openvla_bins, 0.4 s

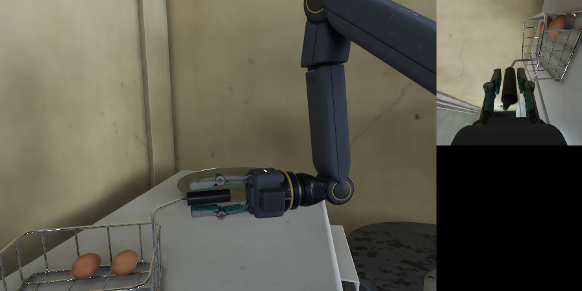R -30 84 453, -99 6 -12, 4 99 16, 32. Camera 326, -3 -99 -16

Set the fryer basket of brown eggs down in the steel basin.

128 128 128 128 128 128 66
